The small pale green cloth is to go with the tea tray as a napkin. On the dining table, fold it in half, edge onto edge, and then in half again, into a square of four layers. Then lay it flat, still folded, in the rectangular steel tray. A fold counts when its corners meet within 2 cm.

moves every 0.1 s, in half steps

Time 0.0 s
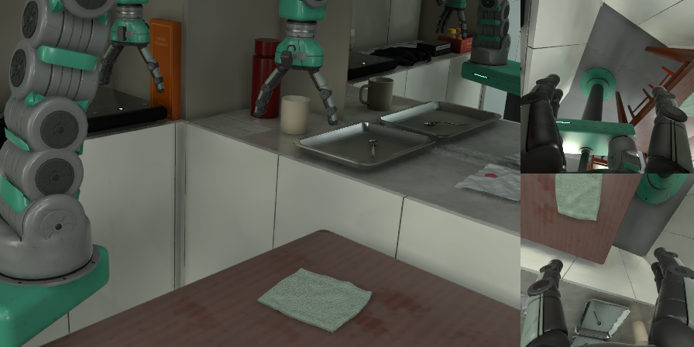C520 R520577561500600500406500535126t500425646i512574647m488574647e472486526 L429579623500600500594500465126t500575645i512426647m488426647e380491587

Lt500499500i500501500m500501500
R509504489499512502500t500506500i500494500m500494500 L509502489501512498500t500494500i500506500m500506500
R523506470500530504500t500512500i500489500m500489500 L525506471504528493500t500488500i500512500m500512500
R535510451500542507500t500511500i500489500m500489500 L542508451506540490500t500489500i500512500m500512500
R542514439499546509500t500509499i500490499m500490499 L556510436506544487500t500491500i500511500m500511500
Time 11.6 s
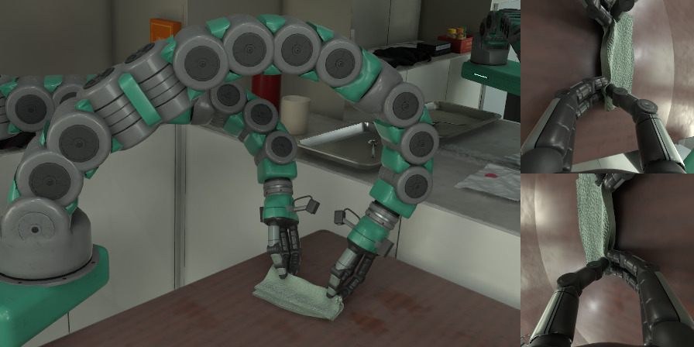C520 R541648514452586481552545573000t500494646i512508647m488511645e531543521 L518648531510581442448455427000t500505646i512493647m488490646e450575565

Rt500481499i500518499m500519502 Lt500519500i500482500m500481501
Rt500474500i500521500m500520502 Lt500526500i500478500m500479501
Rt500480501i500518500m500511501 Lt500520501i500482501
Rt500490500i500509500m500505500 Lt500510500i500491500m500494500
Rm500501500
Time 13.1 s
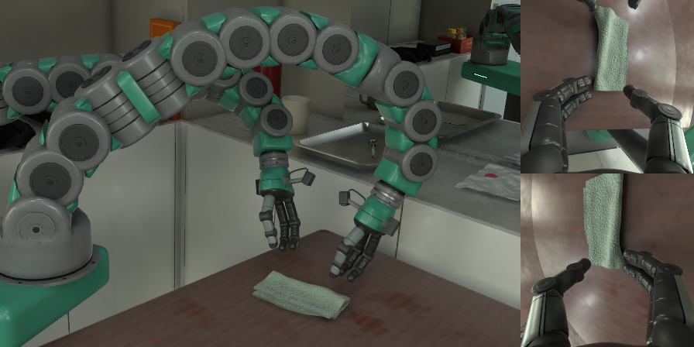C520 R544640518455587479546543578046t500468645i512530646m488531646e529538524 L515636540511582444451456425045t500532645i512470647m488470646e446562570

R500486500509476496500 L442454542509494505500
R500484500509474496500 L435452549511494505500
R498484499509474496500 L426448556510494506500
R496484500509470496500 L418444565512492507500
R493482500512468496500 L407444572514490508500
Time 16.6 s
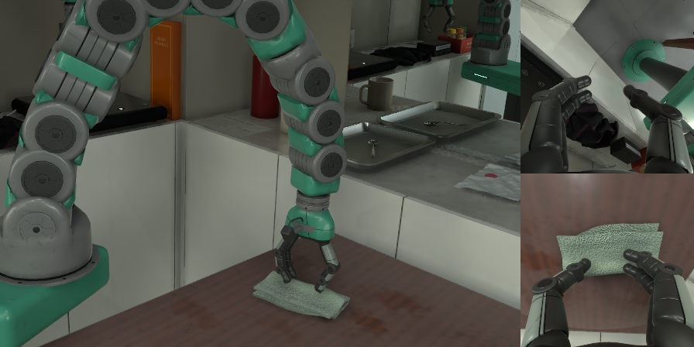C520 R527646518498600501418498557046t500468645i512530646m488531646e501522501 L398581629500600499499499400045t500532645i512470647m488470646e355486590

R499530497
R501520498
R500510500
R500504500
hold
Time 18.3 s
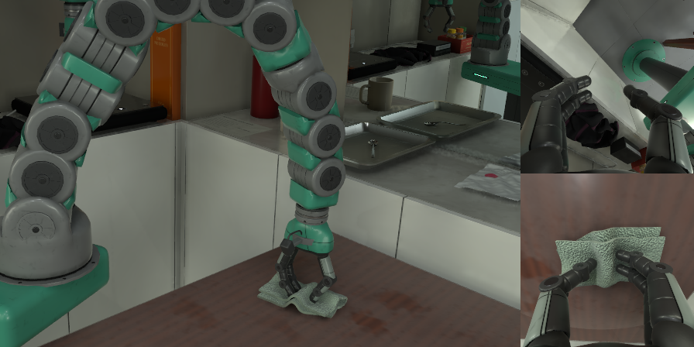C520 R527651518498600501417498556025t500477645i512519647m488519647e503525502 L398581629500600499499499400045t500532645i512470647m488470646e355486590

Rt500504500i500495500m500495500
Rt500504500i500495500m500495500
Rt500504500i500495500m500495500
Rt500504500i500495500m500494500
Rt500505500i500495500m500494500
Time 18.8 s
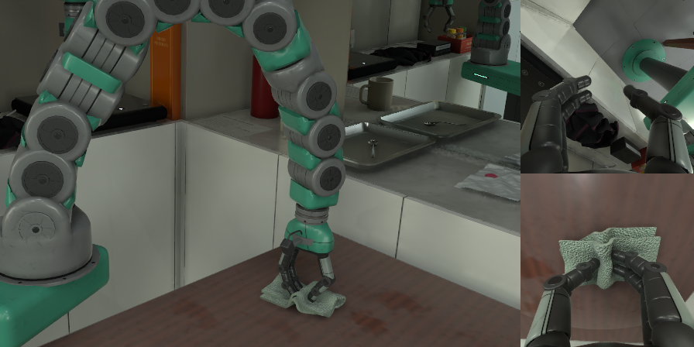C520 R527651518498600501417498556015t500481645i512513647m488513647e503525502 L398581629500600499499499400045t500532645i512470647m488470646e355486590

Rt500505500i500494500m500494500
Rt500505500i500494500m500494500
Rt500501499i500494499m500493499
Rt500501499i500493499m500493499
Ri500493499m500492499
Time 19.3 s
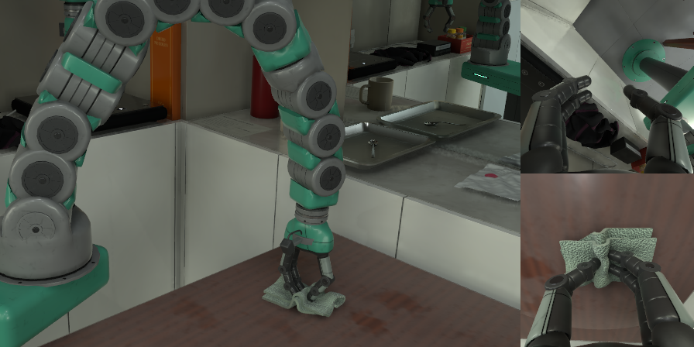C520 R527651518498600501417498556008t500482646i512508648m488507648e503525502 L398581629500600499499499400045t500532645i512470647m488470646e355486590

Rt500501500i500493499m500498499
Rt500510496i500492496m500492496
Rt500519492i500486493m500485493
R500504500t500526488i500481490m500480490
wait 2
Ri500483491
R500498500
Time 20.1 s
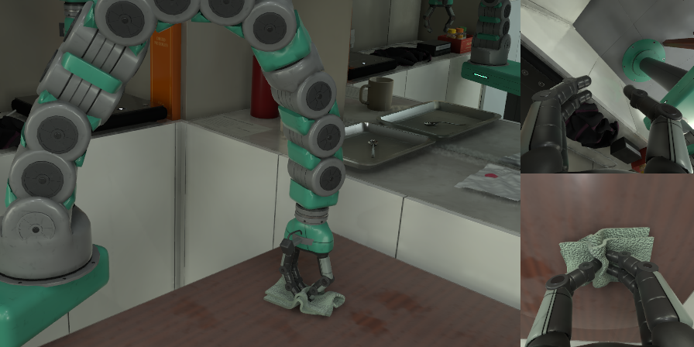C520 R527651518498600501417498556003t500485645i512505646m488505646e503525502 L398581629500600499499499400045t500532645i512470647m488470646e355486590

R504486498
R509474494
R517458487
R526448481
R531444479500500500500
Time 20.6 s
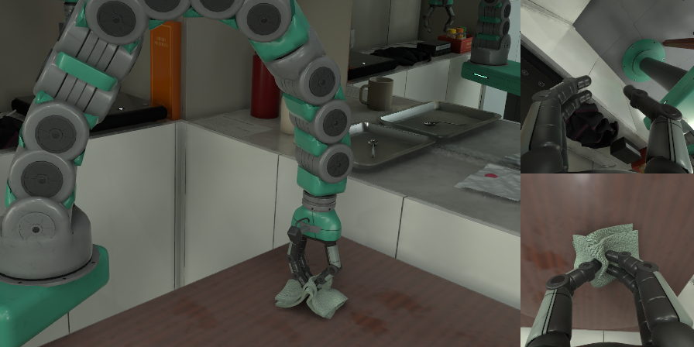C520 R529644516498600501417498556003t500485645i512505646m488505646e501520497 L398581629500600499499499400045t500532645i512470647m488470646e355486590

R534446479
R532452478497500498500
R531462479496500495500
R530472481493498489500
R535482477487500483500
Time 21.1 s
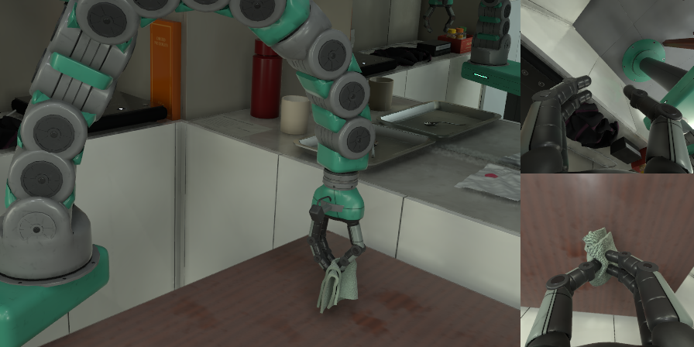C520 R539631509503600499417503556003t500485645i512505646m488505646e498514493 L398581629500600499499499400045t500532645i512470647m488470646e355486590

R536492475486500480500
R537502473486500480500
R535508477486500477500
R525512482486500477500
R509512496484500476500
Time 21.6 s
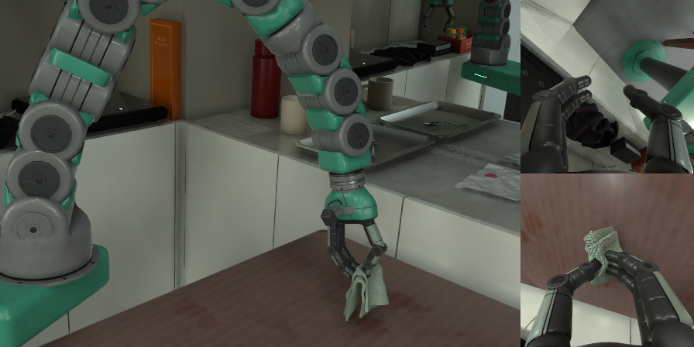C520 R548631503521597486420525554002t500485645i512504646m488504646e497513504 L398581629500600499499499400045t500532645i512470647m488470646e355486590

R492514509484500476500
R470524519486500477500
R458530526486500480500
R452536529489500487500
R455538531495500490500
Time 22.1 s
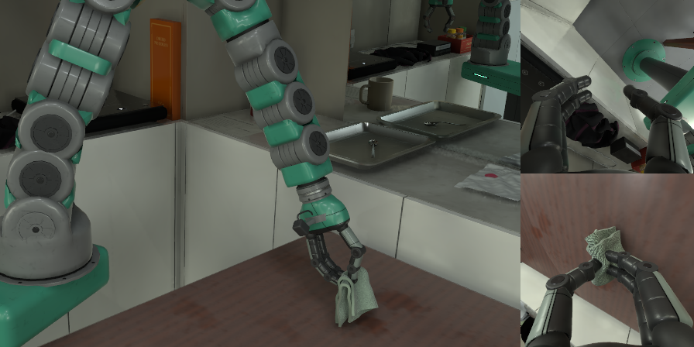C520 R542638508538589475426546549002t500484645i512504646m488503646e486521535 L398581629500600499499499400045t500532645i512470647m488470646e355486590

R453538530497500493500
R456534530498500496500
R461532525
R469526523
R475518518499500502500
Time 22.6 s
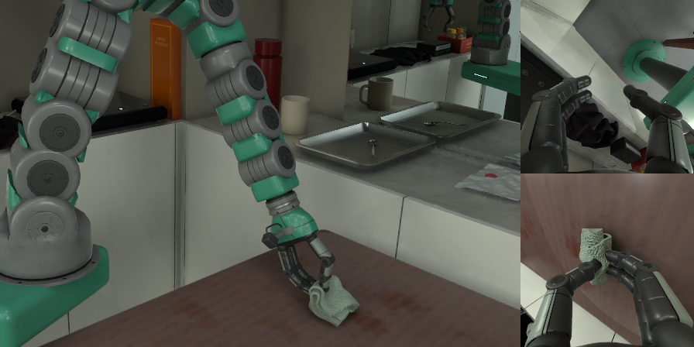C520 R531646515542587473428550548002t500484645i512504646m488503646e477532552 L398581629500600499499499400045t500532645i512470647m488470646e355486590

R481512512
hold
hold
R500500500
hold
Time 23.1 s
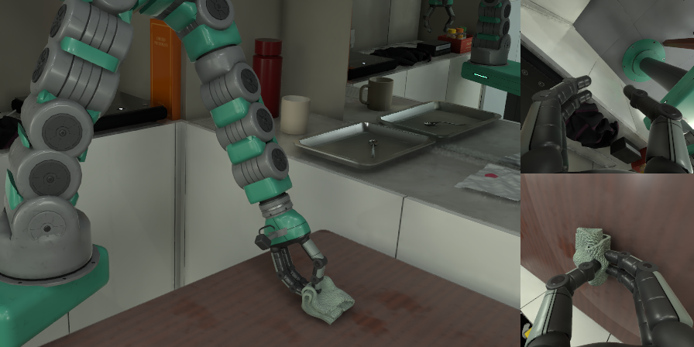C520 R529648516541587472428550548002t500484645i512504646m488503646e475533555 L398581629500600499499499400045t500532645i512470647m488470646e355486590

Rt500523489i500485492m500484492
Rt500514493i500494496m500494496
Rt500497498i500513500m500513500
Rt500485500i500523501m500521501
Rt500482501i500523501m500522501
Ri500519501m500520501
Rt500495500i500509500m500511500
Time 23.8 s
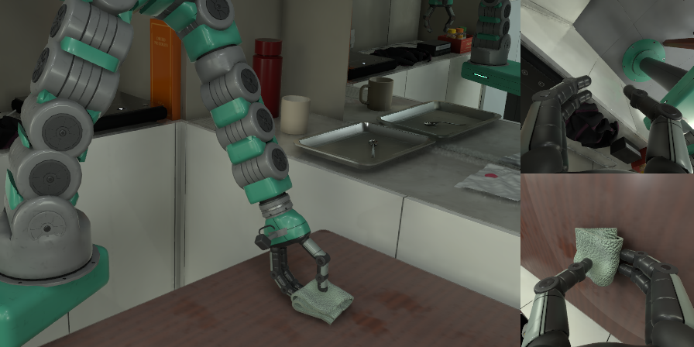C520 R529648516541587472428550548042t500469646i512528647m488527647e475533555 L398581629500600499499499400045t500532645i512470647m488470646e355486590

Ri500503500m500505500
R499498502m500501500
R495488504
R489478507500502500500
R482468510
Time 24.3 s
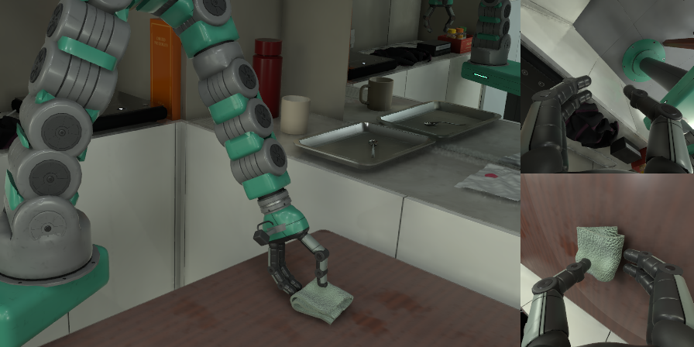C520 R528646517541587472428550549046t500468645i512531647m488531647e473530555 L398581629500600499499499400045t500532645i512470647m488470646e355486590

R480464514500504500500
R488464509511522502500
R499466502523544505500
R503470495528554508500
R507472492528556508500
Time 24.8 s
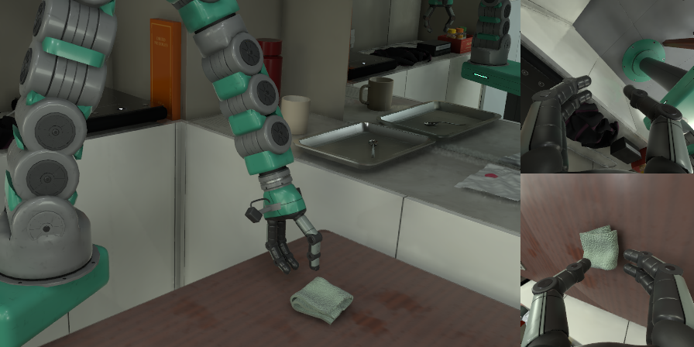C520 R525636519532591475443540572046t500468645i512531647m488531647e474517543 L398581629500600499499499400045t500532645i512470647m488470646e355486590

R507474488528556508500e536460421
R508474486529556506500e532466421
R512476484529554506500e528472419
R513478482529554506500
R511482478528554508500
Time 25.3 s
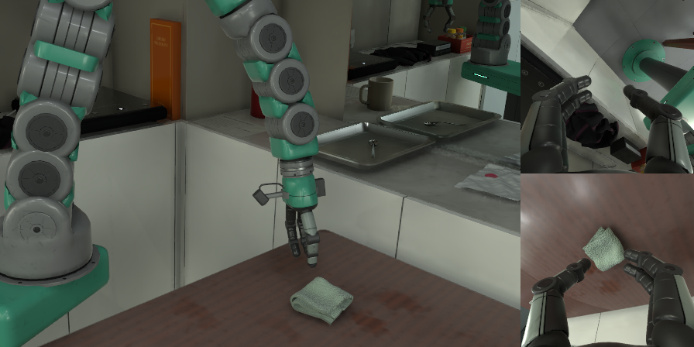C520 R527630515516598488486514598046t500468645i512531647m488531647e482508521 L398581629501600499499499400045t500532645i512470647m488470646e355486590

R515484476529554506500
R516488474529554506500
R514494473528556508500
R513504475528556508500
R511512481527552505500
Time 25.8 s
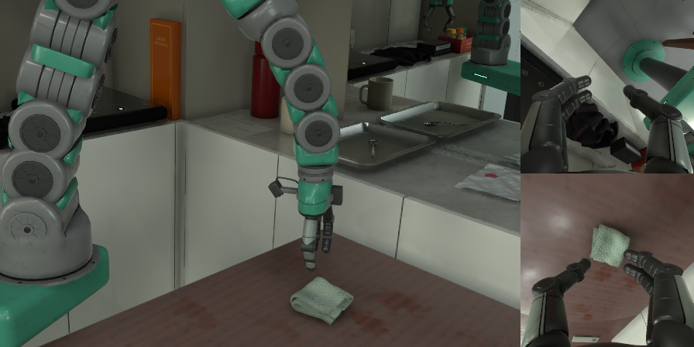C520 R530628509508599508536489593046t500468645i512531647m488531647e488507499 L398581629501600499499499400045t500532645i512470647m488470646e355486590

R506510490517532503500
R502504497506510501500
hold
hold
R497518498500508500500
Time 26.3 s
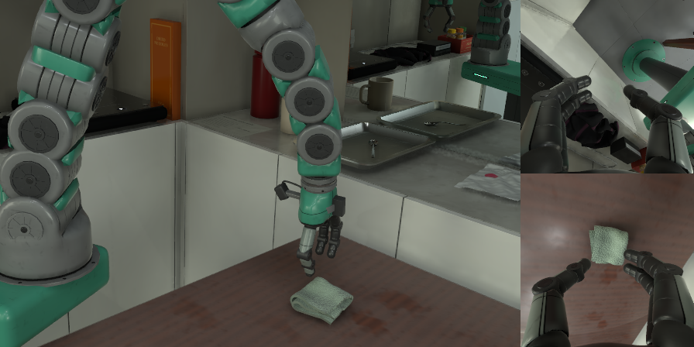C520 R531629508509598515549483586046t500468645i512531647m488531647e489509492 L398581629500600499499499400045t500532645i512470647m488470646e355486590

R495538497500516500500
R496546495500518500500
R493546496500518500500
R495546497499516497500
R497544498499516497500
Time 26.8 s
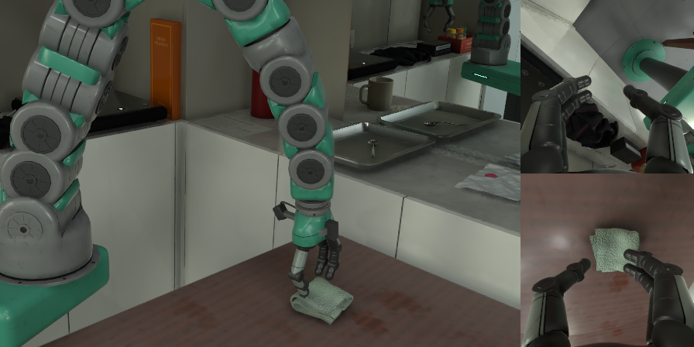C520 R530640507511598514561482577046t500468645i512531647m488531647e494516493 L398581629500600499499499400045t500532645i512470647m488470646e355486590

R498542499500518500500
R498540499500518500500
R497534501
R499522502
R500510500
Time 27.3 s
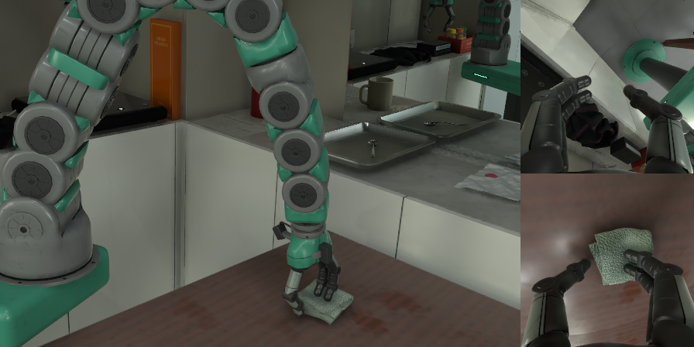C520 R530649507512598513569482570046t500468645i512531647m488531647e498522493 L398581629500600499499499400045t500532645i512470647m488470646e355486590

hold
Rm500499500
hold
Rt500502500i500497500m500497500
Rt500505500i500495500m500495500
Rm500495500
Rt500505500i500495500m500495500
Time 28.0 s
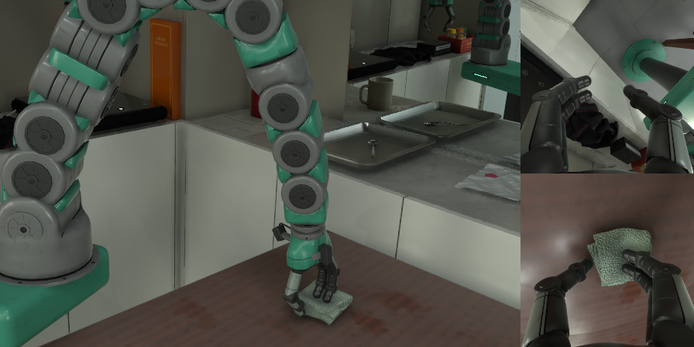C520 R530650507513598513569482570039t500472645i512528647m488528647e498523493 L398581629500600499499499400045t500532645i512470647m488470646e355486590

Rt500504500i500495500m500494500
R500502500t500504500i500495500
Rt500504500i500495500m500494500
Rt500504500i500495500m500494500
R500502500t500504501i500495500m500494500
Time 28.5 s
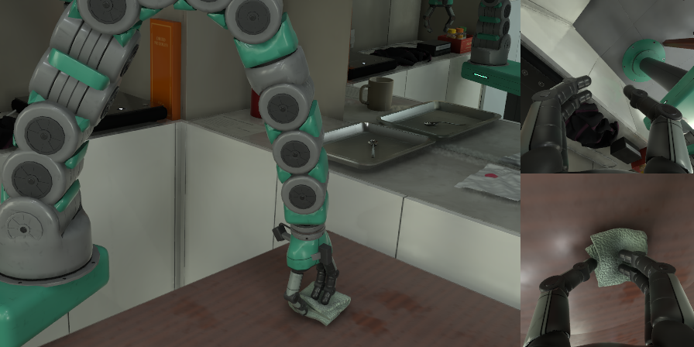C520 R530650507513598513569482570028t500478645i512523647m488523647e498523493 L398581629500600499499499400045t500532645i512470647m488470646e355486590

Rt500504500i500494499m500493499
Rt500505500i500494500m500493499
Rt500506500i500494500
Ri500494500m500494500
Rt500506500i500493500m500494500
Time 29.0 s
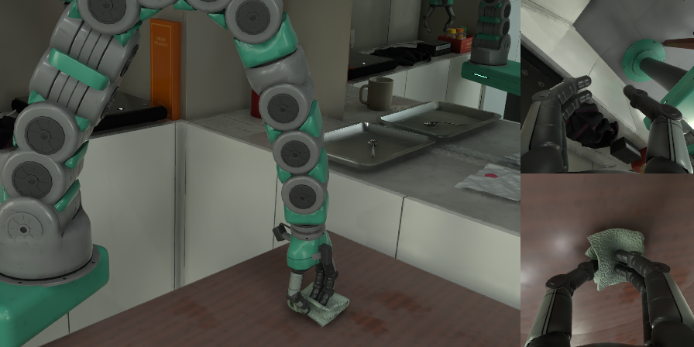C520 R530650507513598513569482570017t500484646i512518647m488517647e498523493 L398581629500600499499499400045t500532645i512470647m488470646e355486590

Rt500506499i500493499m500494499
Rt500507499i500492499m500493499
Rt500507499i500492498m500493499
Rt500501499i500497498m500493499
Rt500505498i500493498m500494498
Rt500514494i500486495m500488495
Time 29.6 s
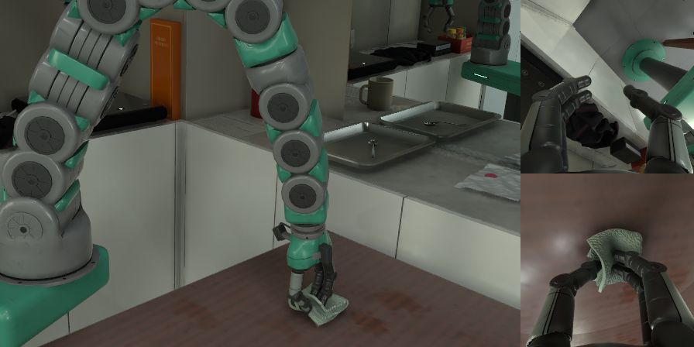C520 R530650507513598513569482570009t500487646i512515647m488513648e498523493 L398581629500600499499499400045t500532645i512470647m488470646e355486590

R498502499t500523489i500480492m500482492
Rt500523487i500479491m500480491
Ri500480491
Rt500521488
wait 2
R501488503
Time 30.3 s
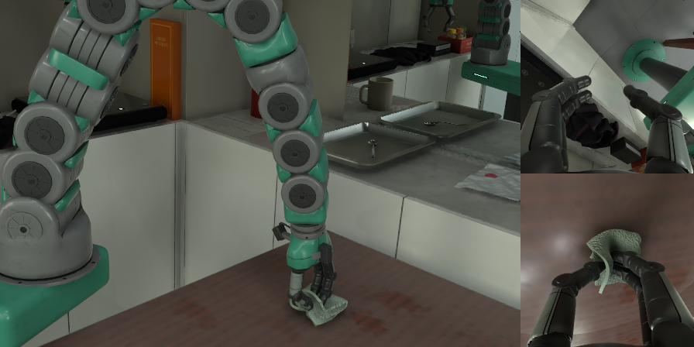C520 R530650507513598513569482570002t500492645i512512647m488511647e498522493 L398581629500600499499499400045t500532645i512470647m488470646e355486590

R503472507500502500500
R509456512502502497500
R511444521505500496500
R512432533508498495500
R516422547508500495500
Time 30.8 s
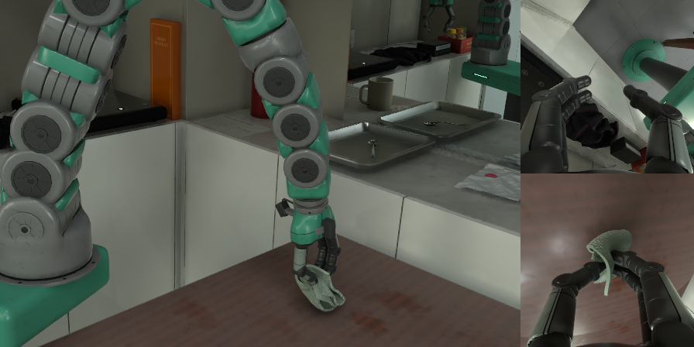C520 R531637512515598515569478569002t500492645i512511647m488511647e491514495 L398581629500600499499499400045t500532645i512470647m488470646e355486590

R519418561506500494500
R519424572506500494500
R518432581508500495500
R520438587509500494500
R519444591509500494500
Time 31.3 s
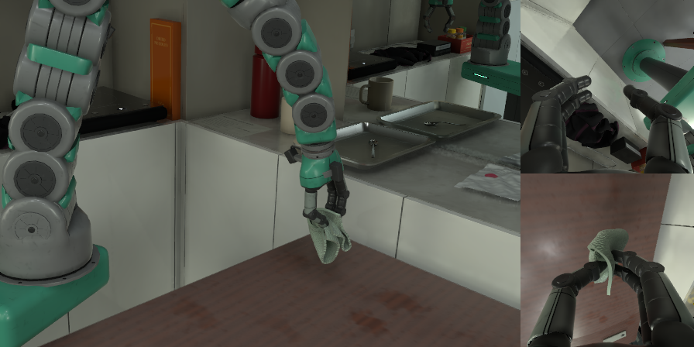C520 R537617531521596520568471568002t500492644i512511647m488511647e483503507 L398581629500600499499499400045t500532645i512470647m488470646e355486590

R518450593507500492500
R517456595506498494500
R518462598508498495500
R519466600509500494500
R520468601510500492500e489498564
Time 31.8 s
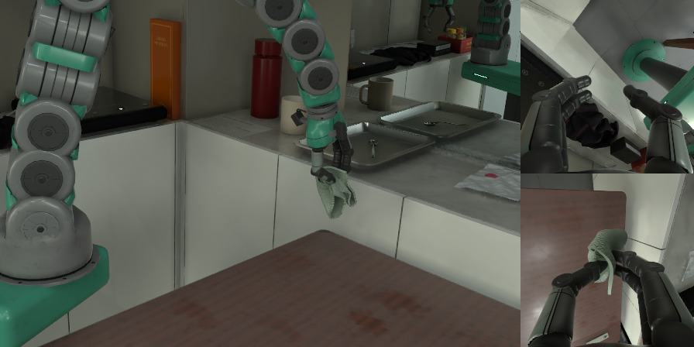C520 R542606557525593526566464566002t500492644i512512647m488511647e480499523 L398581629500600499499499400045t500532645i512470647m488470646e355486590

R518472602507500492500e493500566
R518476602507500492500e496504561
R516478604509500494500e499508560
R516484604509500494500
R516488604507498492500
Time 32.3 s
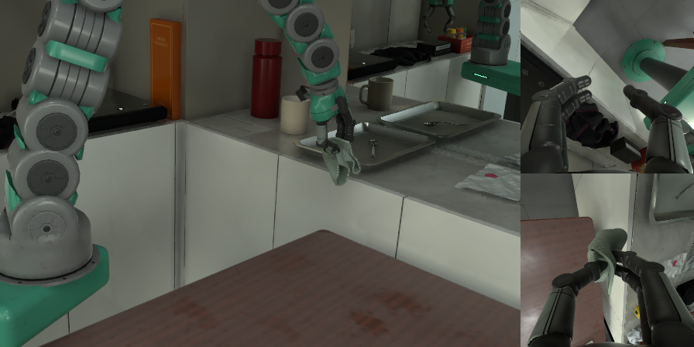C520 R546599582530590530564457564002t500493644i512512647m488511647e478501542 L398581629500600499499499400045t500532645i512470647m488470646e355486590

R519488607507498492500
R520490606509500494500
R520496606510500492500
R520496606510500492500
R520500606510500492500
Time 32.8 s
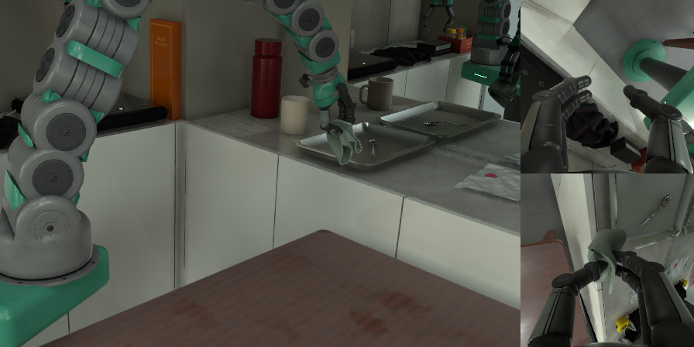C520 R551597614535587536561450562001t500493644i512512647m488511647e480507559 L398581629500600500499500400045t500532645i512470647m488470646e355486590

R523502605510500492500
R524506603507500492500
R525504604508500491500
R525512604510500492500
R529514602510500492500
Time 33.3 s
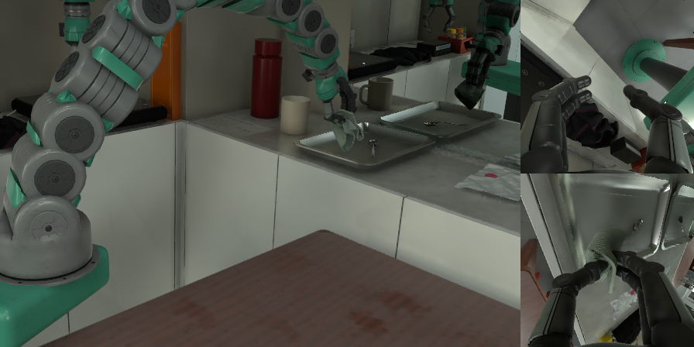C520 R557598642540582540558443559001t500493644i512512647m488511647e484519575 L398581629500600500499500400045t500532645i512470647m488470646e355486590

R530518600509498494500
R532518590508498495500
R533520576
R531520556
R529516541505500496500e536556515
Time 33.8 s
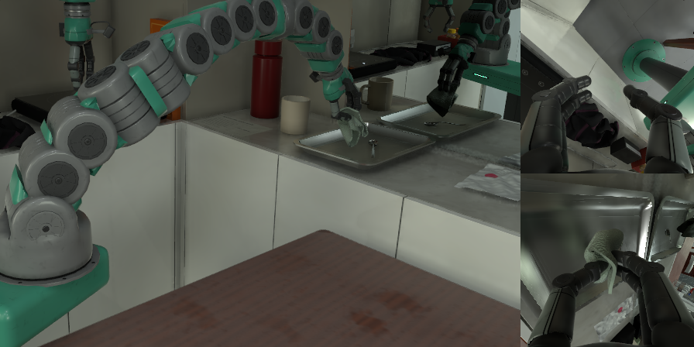C520 R564602664542580543556440558001t500493644i512512647m488511647e496537585 L398581629500600499499499400045t500532645i512470647m488470646e355486590

R519512519
R510506503
hold
hold
hold
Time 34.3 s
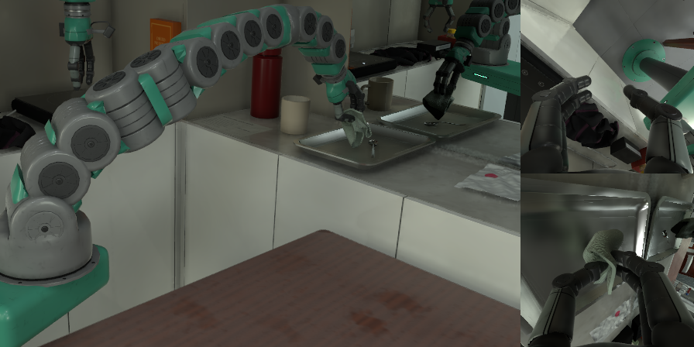C520 R567603667543579544555439557001t500493644i512512647m488511647e499541586 L398581629500600499499499400045t500532645i512470647m488470646e355486590

hold
R501502498
hold
hold
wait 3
R489518507499500502500
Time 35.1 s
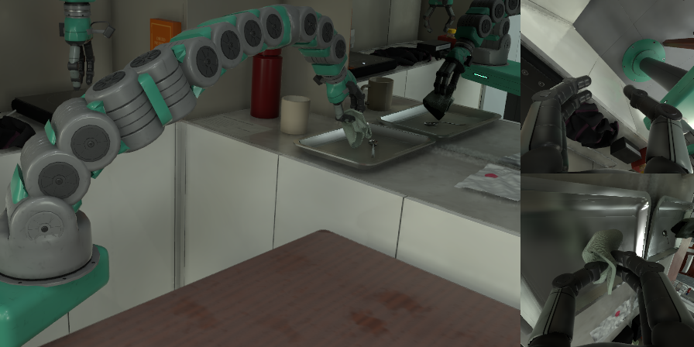C520 R567604667543579544555439557001t500493644i512512647m488511647e499541586 L398581629500600499499499400045t500532645i512470647m488470646e355486590

R477536514498498503500
R475542506496498502500
R482540491496500502500
R481536481
R477532479499500502500
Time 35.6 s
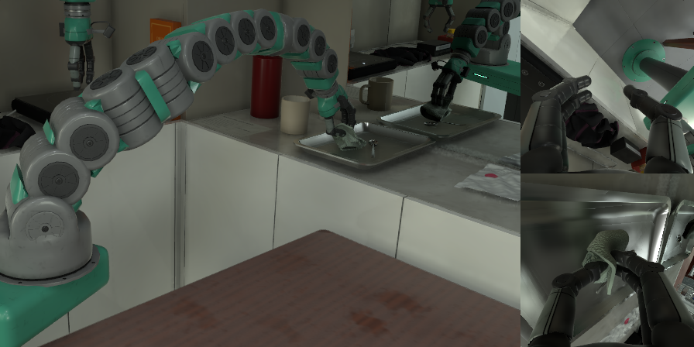C520 R561615666541581543556441558001t500493644i512511647m488511647e496543588 L398581629500600499499499400045t500532645i512470647m488470646e355486590

R477526477496500502500
R481514481
R486510484499500502500
R492508490
R496504495499500502500
